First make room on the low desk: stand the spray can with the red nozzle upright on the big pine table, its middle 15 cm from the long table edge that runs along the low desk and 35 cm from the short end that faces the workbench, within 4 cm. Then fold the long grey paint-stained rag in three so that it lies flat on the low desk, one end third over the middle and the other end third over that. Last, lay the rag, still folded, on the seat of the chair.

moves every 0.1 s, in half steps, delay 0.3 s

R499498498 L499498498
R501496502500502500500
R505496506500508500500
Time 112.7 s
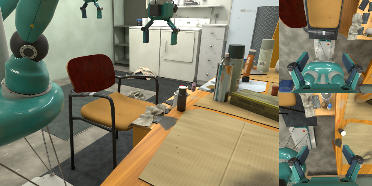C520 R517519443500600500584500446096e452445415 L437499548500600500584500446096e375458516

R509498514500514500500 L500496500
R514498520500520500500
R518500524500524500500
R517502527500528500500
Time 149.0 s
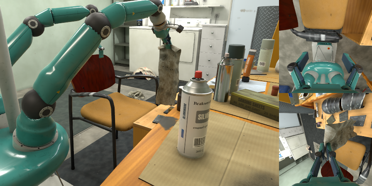C520 R536530527537573557460568439004e464505446 L437549548500600500584500446096e375508516

hold
hold
hold
hold
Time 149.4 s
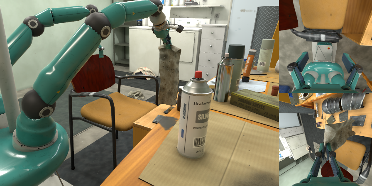C520 R536530527537573557460568439004e464505446 L437549548500600500584500446096e375508516

hold
hold
hold
hold
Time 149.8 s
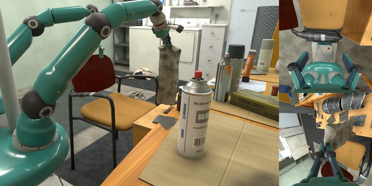C520 R536530527537573557460568439004e464505446 L437549548500600500584500446096e375508516

hold
hold
hold
hold
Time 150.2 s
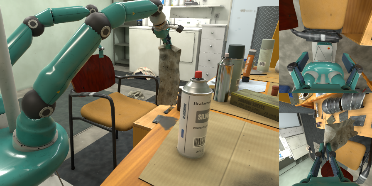C520 R536530527537573557460568439004e464505446 L437549548500600500584500446096e375508516

hold
hold
hold
hold
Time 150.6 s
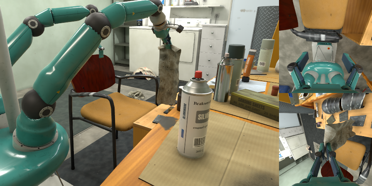C520 R536530527537573557460568439004e464505446 L437549548500600500584500446096e375508516

hold
hold
R503494513502500499500
R505496527503500497500
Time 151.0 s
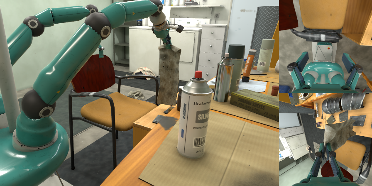C520 R536530527537573557460568439004e464505446 L437549548500600500584500446096e375508516

R504498533503500497500
R503498529503500497500
R501498520503500497500
R499502514503500497500
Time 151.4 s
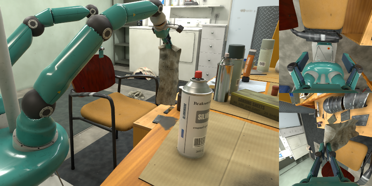C520 R537530532538572558461569439004e465507450 L437549548500600500584500446096e375508516

R498510510
R495518504
R495514497
R493506488498500501500
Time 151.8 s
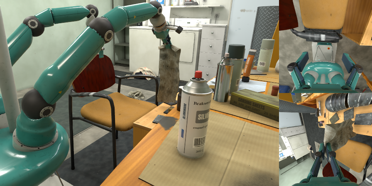C520 R537532535538571559462570440004e465508452 L437549548500600500584500446096e375508516

R488506479497500503500
R484510472495500504500
R479516468494500505500
R475520464494500505500
